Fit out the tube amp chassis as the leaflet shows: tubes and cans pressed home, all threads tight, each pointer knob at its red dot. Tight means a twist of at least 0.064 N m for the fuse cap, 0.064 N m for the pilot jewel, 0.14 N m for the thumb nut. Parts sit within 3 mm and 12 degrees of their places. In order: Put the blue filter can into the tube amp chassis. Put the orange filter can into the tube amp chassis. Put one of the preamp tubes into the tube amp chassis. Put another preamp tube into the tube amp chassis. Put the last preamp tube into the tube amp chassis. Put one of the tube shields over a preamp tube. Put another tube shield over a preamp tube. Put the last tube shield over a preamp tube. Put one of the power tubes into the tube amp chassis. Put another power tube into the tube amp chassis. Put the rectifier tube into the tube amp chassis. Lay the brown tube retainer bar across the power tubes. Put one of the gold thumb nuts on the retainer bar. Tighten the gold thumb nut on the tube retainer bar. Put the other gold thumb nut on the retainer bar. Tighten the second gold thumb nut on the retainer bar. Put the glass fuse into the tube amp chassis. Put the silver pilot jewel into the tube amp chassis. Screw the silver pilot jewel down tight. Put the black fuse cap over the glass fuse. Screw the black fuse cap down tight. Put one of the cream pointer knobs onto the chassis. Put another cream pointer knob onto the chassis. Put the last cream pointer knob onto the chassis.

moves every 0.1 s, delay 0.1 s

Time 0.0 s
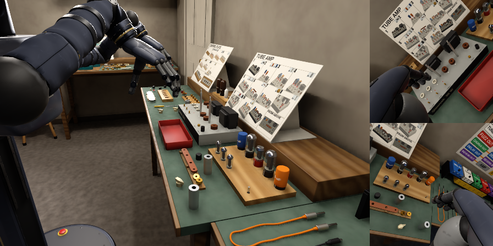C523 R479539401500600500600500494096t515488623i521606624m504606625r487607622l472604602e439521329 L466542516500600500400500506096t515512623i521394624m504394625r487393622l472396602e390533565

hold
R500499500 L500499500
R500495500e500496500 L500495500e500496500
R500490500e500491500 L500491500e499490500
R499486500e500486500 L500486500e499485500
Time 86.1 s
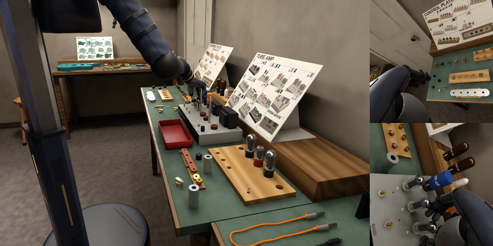C523 R515587531521597485560500580032t514523624i524570625m506570625r490540564l478540557e484528439 L410499611500600500428500430096t515512623i521394624m504394625r487393622l472396602e316478593

R500478500l500500502
R500486500l500500502
hold
hold
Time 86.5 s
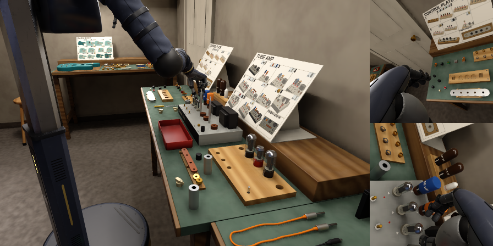C523 R515578531521597485560500580031t515524625i524570625m506570625r490540566l478539559e486527438 L410499611500600500428500430096t515512623i521394624m504394625r487393622l472396602e316478593

hold
R498489506501501501500t500499500
R496481514502502502500t500498500i500502501m500502501
R491492529504504505500e499502526
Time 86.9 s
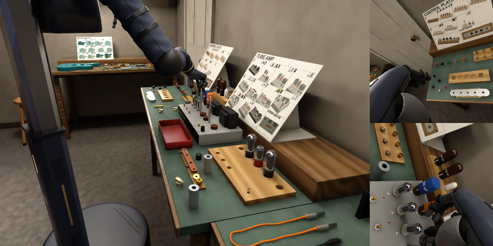C523 R515576532520597485560500580031t515524625i524570625m506570625r490540566l478539559e486527439 L410499611500600500428500430096t515512623i521394624m504394625r487393622l472396602e316478593

R487509542505505507500t500497499i500503500m500503500
R486518550506506508500t500498500
R485521551507507508500t500497500i500502500m500502500
R484521549507507507500m500502500
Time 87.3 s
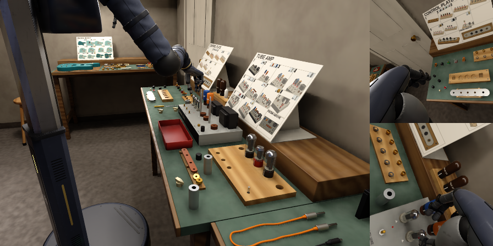C523 R510578548510599491565500576036t515521624i524573625m506573625r490540566l478539559e483528453 L410499611500600500428500430096t515512623i521394624m504394625r487393622l472396602e316478593

R485521544507506506500i500501500
R490521530505504504500
R495521516503502502500
R499514505
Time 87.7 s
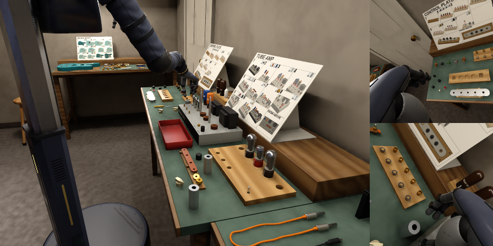C523 R503587567500600498572501570040t515519625i524574625m506575625r490540566l478539559e475529470 L410499611500600500428500430096t515512623i521394624m504394625r487393622l472396602e316478593

hold
hold
R500500499
R500502500
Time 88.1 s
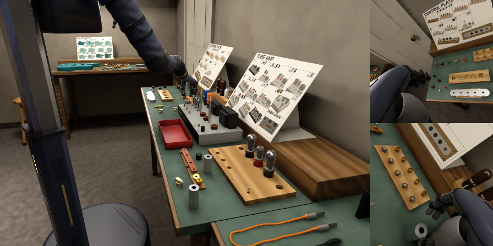C523 R503590568500600500572500569040t515519625i524574625m506575625r490540566l478539559e473529472 L410499611500600500428500430096t515512623i521394624m504394625r487393622l472396602e316478593

R498509499
R497516498
R497519498
R499517499501501500500
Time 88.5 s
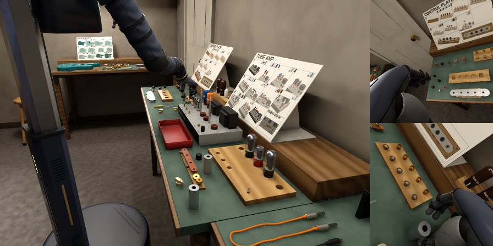C523 R502594568500600499572500569040t515519625i524574625m506575625r490540566l478539559e472530472 L410499611500600500428500430096t515512623i521394624m504394625r487393622l472396602e316478593

R500511499
R501504499500500500500
hold
Rt500505500i500496500m500496500
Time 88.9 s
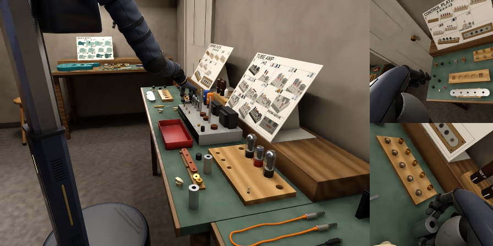C523 R502599567500600500572500569040t515519625i524574625m506575625r490540566l478539559e471530473 L410499611500600500428500430096t515512623i521394624m504394625r487393622l472396602e316478593

R500500500t500506500i500495500m500495500
Rt500506500
Rt500505500i500495500m500495500
Rt500505500i500495500m500495500
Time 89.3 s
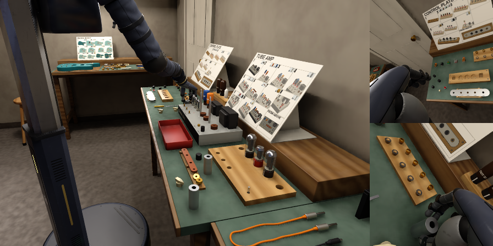C523 R502599567500600500572500569030t515525625i524570625m506570625r490540566l478539559e471530473 L410499611500600500428500430096t515512623i521394624m504394625r487393622l472396602e316478593

Rt500505500i500495500m500495500
Rt500505500i500495500m500495500
Rt500502499i500499500m500499500
Rt501509498i499497499m500497499r500500499l501500499
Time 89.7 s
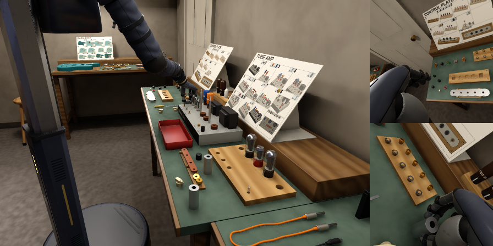C523 R502599567500600500572500569023t515528625i524566626m506565626r490540566l478539559e471530473 L410499611500600500428500430096t515512623i521394624m504394625r487393622l472396602e316478593

Rt502516495i499494498m500495497r500500497l501500497
Rt502520493i498491497m500492496
Rt502518494r500500497
Rt501518494i498489497m500491497r500500497l501500498
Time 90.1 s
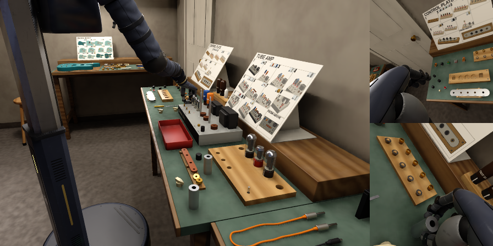C523 R502599567500600500572500569020t515530624i524566625m506565625r490540564l479539557e471530473 L410499611500600500428500430096t515512623i521394624m504394625r487393622l472396602e316478593

Rl501500498
Rr500500497l500500498
R500498500r500500497l500500498
R500492500
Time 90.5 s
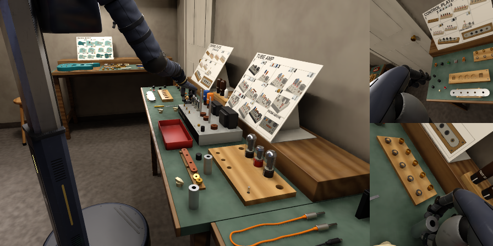C523 R502599567500600500572500569020t515530624i524565625m506565625r490540561l479540555e471530473 L410499611500600500428500430096t515512623i521394624m504394625r487393622l472396602e316478593

R500487499r500501497l500501498
R500490499
R500496500
Rr500501499l500501499
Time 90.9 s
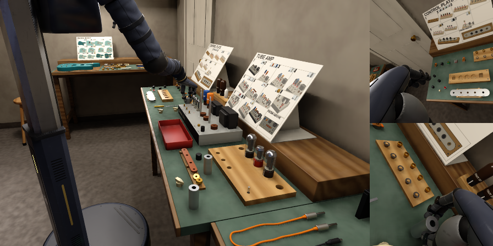C523 R502595567500600500572500569020t515530624i524565625m506565625r490541558l479540552e471530472 L410499611500600500428500430096t515512623i521394624m504394625r487393622l472396602e316478593

hold
R500498500
R500488500r499501499l500501499e506498497
R500477499e509497494
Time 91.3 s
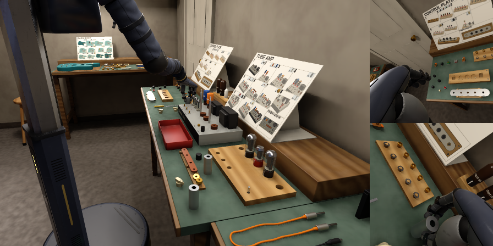C523 R502595568500600500572500569020t515530624i524565625m506565625r490541557l478541551e471530472 L410499611500600500428500430096t515512623i521394624m504394625r487393622l472396602e316478593

R501464499500499500500
R502457496500497500500
R507456488500492500500
R511460478500487500500
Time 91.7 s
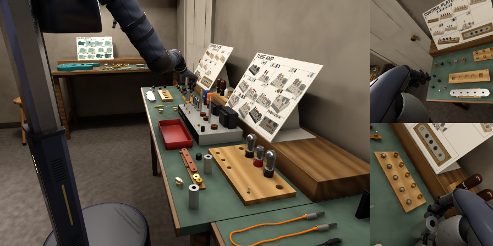C523 R502581567500600500571499570020t515530624i524565625m506565625r490542556l478542551e476529469 L410499611500600500428500430096t515512623i521394624m504394625r487393622l472396602e316478593

R515466471500482501500
R517475468500479501500
R514491476500484500500
R508504487500491500500
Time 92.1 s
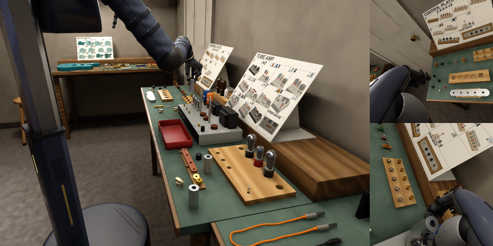C523 R508566556500600501552499585020t515530624i524565625m506565625r489542556l478542551e487525455 L410499611500600500428500430096t515512623i521394624m504394625r487393622l472396602e316478593

R503507495499496501500
hold
hold
hold
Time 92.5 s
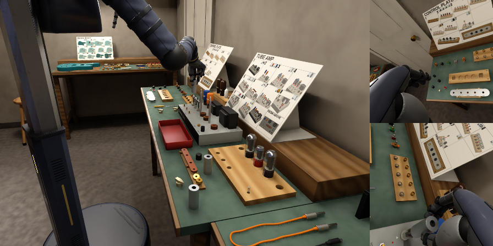C523 R510567553500600500545500589020t515530624i524565625m506565625r489542556l478542551e489524451 L410499611500600500428500430096t515512623i521394624m504394625r487393622l472396602e316478593

R500505499
R500510499
R499510500
R500507501
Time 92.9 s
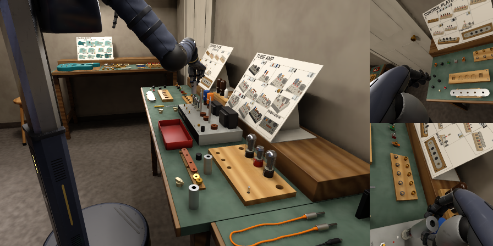C523 R510570552500600500545500589020t515530624i524565625m506565625r489542556l478542551e489524451 L410499611500600500428500430096t515512623i521394624m504394625r487393622l472396602e316478593

R500507501
R500508500
R500512499
R500516499
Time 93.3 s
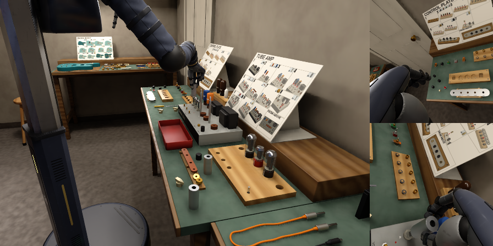C523 R510573553500600500545500589020t515530624i524565625m506565625r489542556l478542551e488525451 L410499611500600500428500430096t515512623i521394624m504394625r487393622l472396602e316478593

R500518500
R500518500
R500518500
R500517500
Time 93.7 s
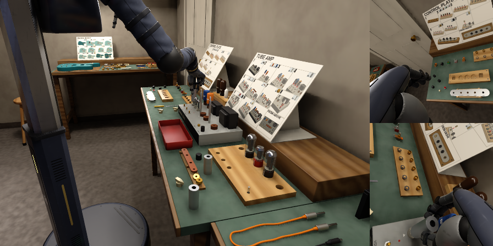C523 R510580553500600500545500589020t515530624i524565625m506565625r489542556l478542551e486526452 L410499611500600500428500430096t515512623i521394624m504394625r487393622l472396602e316478593

R500511499
hold
Rt502517495m499490496r500501500
hold
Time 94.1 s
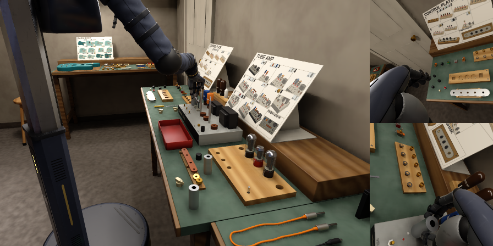C523 R510585552500600500545500589020t515530624i524565625m506565625r489542556l478542551e485527452 L410499611500600500428500430096t515512623i521394624m504394625r487393622l472396602e316478593

R500500500t502519494i499488496m499489496
R500504500t502521493
R500507500t502522493i498488496
R499507500
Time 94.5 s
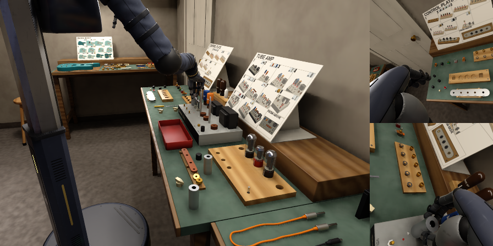C523 R510586553500600500545500589019t515530624i525564625m505564625r490543556l478542551e484527452 L410499611500600500428500430096t515512623i521394624m504394625r487393622l472396602e316478593

Ri498490497
hold
hold
R500503500
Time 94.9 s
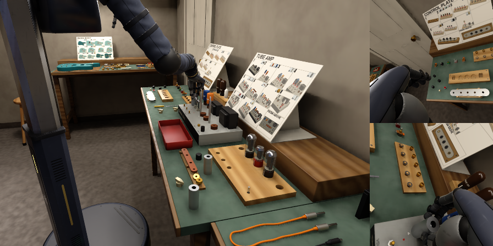C523 R510586553500600501545500589019t515530624i524564625m505564625r490543556l478542551e484527453 L410499611500600500428500430096t515512623i521394624m504394625r487393622l472396602e316478593

R500500500t502517495i498492498m500493498
R500500500t501506498i499497499m500497499
Rt500499500i500501500m500501500
Rt500498500i500502500m500502500
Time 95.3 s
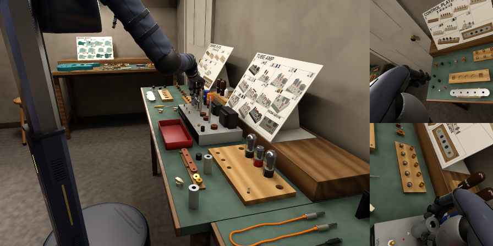C523 R510586553500600500545500589020t515529624i524564625m505564625r490543556l478542551e484527453 L410499611500600500428500430096t515512623i521394624m504394625r487393622l472396602e316478593

Rt500498500i500503500m500504500
Rt500497500i500504500m500504500
Rt500493500i500507500m500507500r500498503l501498503
Rt501495500i500505500m501505500r500498506l501497505
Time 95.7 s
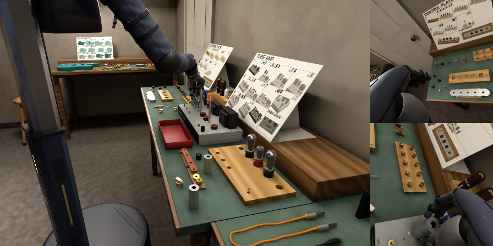C523 R510586552500600500545500589026t514526624i524567625m505568625r490543556l478542551e484527453 L410499611500600500428500430096t515512623i521394624m504394625r487393622l472396602e316478593

Rr500500505l500499503
Rr500500503l500499505
R500498500r500500502
R500491500i499501500r500500502l501499504e505496498
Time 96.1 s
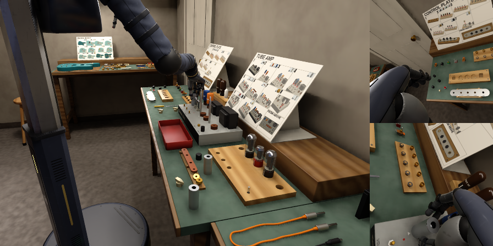C523 R510586553500600500545500589036t515521624i524572625m506573625r490542561l478540555e484527453 L410499611500600500428500430096t515512623i521394624m504394625r487393622l472396602e316478593

R500483500r500500502
R500480500r500500502
R500482499500500500500
R500488499r500499501
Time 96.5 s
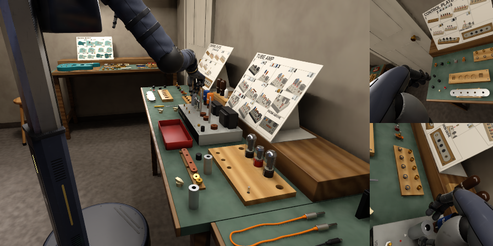C523 R510580553500600500545500589037t515521624i523573625m506573625r490541564l479539559e486526452 L410499611500600500428500430096t515512623i521394624m504394625r487393622l472396602e316478593

Rr500499501
hold
Rr500500501
R500498500
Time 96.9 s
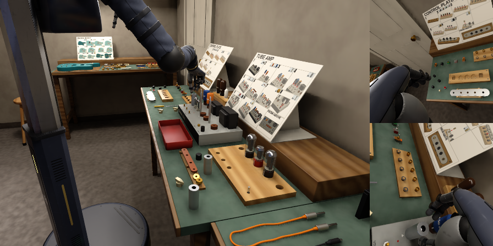C523 R510577552500600500545500589037t515521624i523573625m506573625r490540565l479539559e487525451 L410499611500600500428500430096t515512623i521394624m504394625r487393622l472396602e316478593

R500487500
R501474498
R501462491500503500500
R501458482500507500500
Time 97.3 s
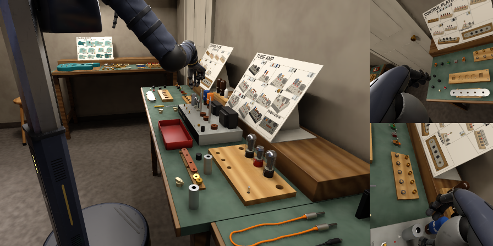C523 R511570552500600500545500589037t515521624i523573625m506573625r490540566l479539559e489524451 L410499611500600500428500430096t515512623i521394624m504394625r487393622l472396602e316478593

R501469467500513500500
R502485453500518500500
R502499445500521501500
R503506444499522501500
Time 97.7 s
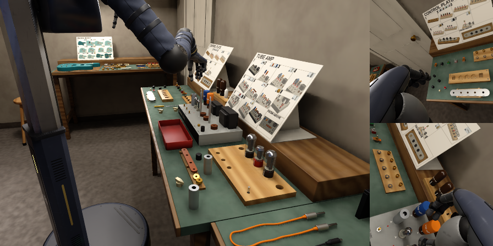C523 R511558537500600501563499578037t515521624i523573625m506573625r490540566l479539559e490524440 L410499611500600500428500430096t515512623i521394624m504394625r487393622l472396602e316478593

R503510445499522500500e488500458
R502510445499522500500t500499500m500501500
R502510445499522500500
R502510446499522500500
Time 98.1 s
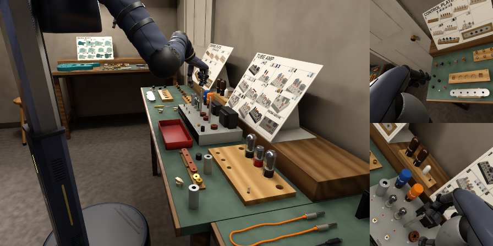C523 R513562513500600501584500554037t515521624i523573625m506573625r490540566l479539559e484524421 L410499611500600500428500430096t515512623i521394624m504394625r487393622l472396602e316478593

R502510445500522500500
R502509444500522500500i500501500
R503509444499522500500
R503508445499522501500e485486468
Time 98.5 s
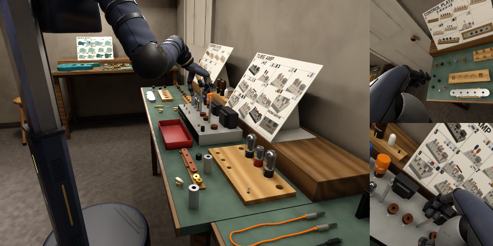C523 R514565490500600501597499524038t515520624i523573625m506574625r490540566l479539559e476521405 L410499611500600500428500430096t515512623i521394624m504394625r487393622l472396602e316478593

R504508446499522501500
R504509446499521500500t500499500m500501500
R503510445499521500500
R502509444499522500500
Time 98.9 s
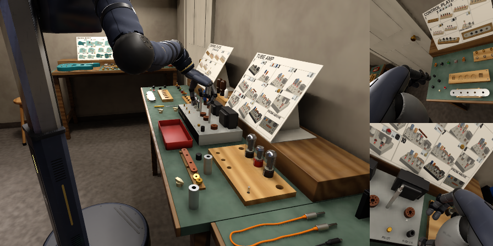C523 R515569467500600501600500493039t515520624i523574625m506574625r490540566l479539559e469515391 L410499611500600500428500430096t515512623i521394624m504394625r487393622l472396602e316478593

R503509445499522500500e480486478
R503509446499522500500e480487481
R503509446499522500500e478489484
R502509446500522500500e476492486
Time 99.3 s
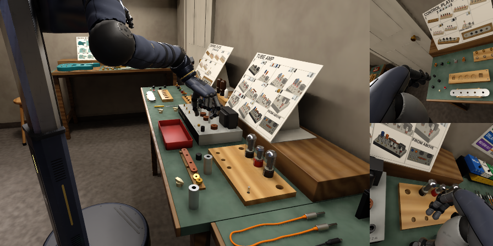C523 R517573443500600501592500461040t515519624i523574625m506574625r490540566l479539559e460509381 L410499611500600500428500430096t515512623i521394624m504394625r487393622l472396602e316478593

R502510446500521500500
R502513448499520500500i500501500
R502522456499517500500
R502531466499514500500e489508504
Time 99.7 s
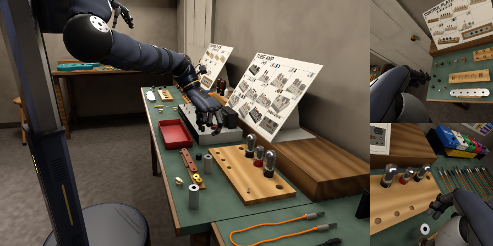C523 R518578421500600501576501435040t515519624i523574625m506574625r490540566l479539559e450506376 L410499611500600500428500430096t515512623i521394624m504394625r487393622l472396602e316478593

R501532481499508500500e496510507
R501527493e499511508
R501516499e499508506
Re500503502
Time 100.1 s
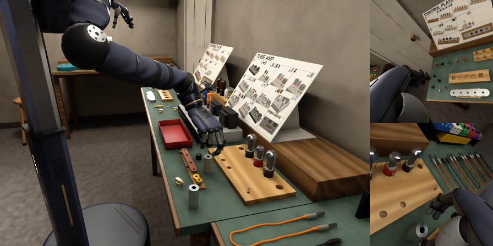C523 R519590413499600500569501428040t515519624i523575625m506574625r490540566l479539559e447510379 L410499611500600500428500430096t515512623i521394624m504394625r487393622l472396602e316478593

R499500500500501500500
hold
hold
R499509500
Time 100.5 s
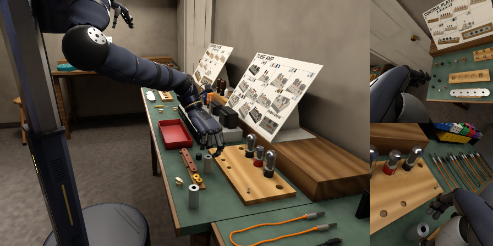C523 R518591413500600500569500427040t515519624i523575625m506574625r490540566l479539559e447511380 L410499611500600500428500430096t515512623i521394624m504394625r487393622l472396602e316478593

R498517500500500499500
R498519500
R500517500
R500511500
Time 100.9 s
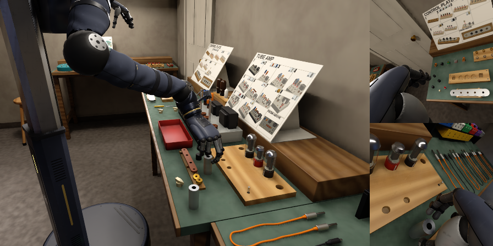C523 R518597413500600500569500427040t515519624i523575625m506574625r490540566l479539559e446514382 L410499611500600500428500430096t515512623i521394624m504394625r487393622l472396602e316478593

hold
hold
Rt500504500i500497500m500497500
Rt500505500i500496500m500496500
Rt500505500m500496500
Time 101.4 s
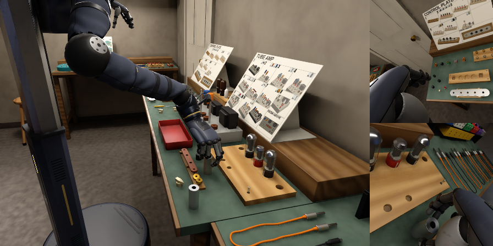C523 R518599413500600500569500427037t515521624i523573625m506573625r490540566l479539559e446515383 L410499611500600500428500430096t515512623i521394624m504394625r487393622l472396602e316478593

Rt500504500i500496500m500496500
Rt500504500i500496500m500496500
Rt500504500m500496500
Rt500504500i500496500m500496500
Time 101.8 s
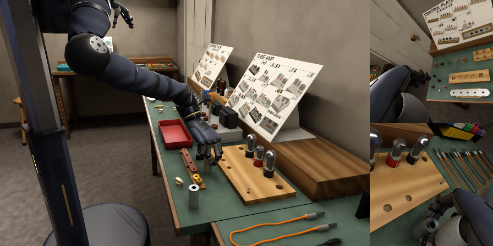C523 R518599413500600500569500427027t515526624i523568625m506568625r490540566l479539559e446515383 L410499611500600500428500430096t515512623i521394624m504394625r487393622l472396602e316478593

Rt500504500i500496500m500496500
Rt500499500m500501500
Ri500499500
Rt500508498i500499500m500497499r500500499
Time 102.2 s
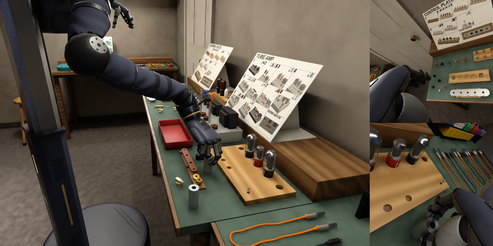C523 R518599413500600500569500427024t515527625i523565625m506566625r490540566l479539559e446515383 L410499611500600500428500430096t515512623i521394624m504394625r487393622l472396602e316478593

Rt501516496i500496499m500493498r500500497l500500498
Rt501512498m500494499l501500497
R500499500t501512497i499494498m500493498r500500497
R500492500i499493498r500500497l501501497e503494495
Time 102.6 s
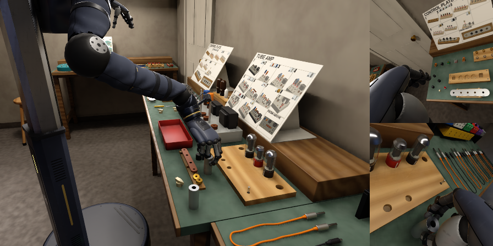C523 R518599413500600500569500427021t515530624i524565625m506566625r490540563l479539557e446515383 L410499611500600500428500430096t515512623i521394624m504394625r487393622l472396602e316478593

R500486500t501513496i499493498m500492497
R500489500t501514496i499493498r500500497l500500498
Rm499492497r500501497l500500498
Rt501515496l500500498
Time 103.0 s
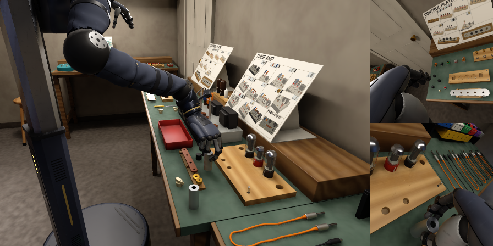C523 R518595413500600500569500427020t515530624i524565625m507566625r490540560l479540554e447513381 L410499611500600500428500430096t515512623i521394624m504394625r487393622l472396602e316478593

R500500500i499492498m499491497r500501497l500501498
R500499503500499500500l500501498
R500492519500494500500t501516495r500501498
R499484537500488500500l500501499
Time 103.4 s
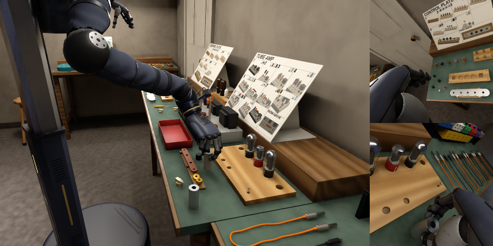C523 R518594415500600500570500428020t515529624i524564625m506565625r490541557l478541552e447513381 L410499611500600500428500430096t515512623i521394624m504394625r487393622l472396602e316478593

R499480548500485500500t501517495r499501499
R499479551500484500500e518504508
R499480552500484500500i498492498m500491497r500501499e520504509
R499480551500484501500t502518494
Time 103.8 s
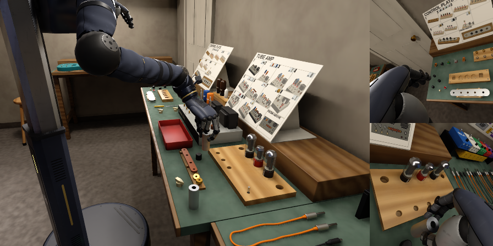C523 R517586435501600500584499446020t515530624i524564625m506565625r490542556l478541551e452514383 L410499611500600500428500430096t515512623i521394624m504394625r487393622l472396602e316478593

R499480551500484501500i498491497m500490496
R498479550500484500500
R498479551501484500500
R497479551501484500500e522510522
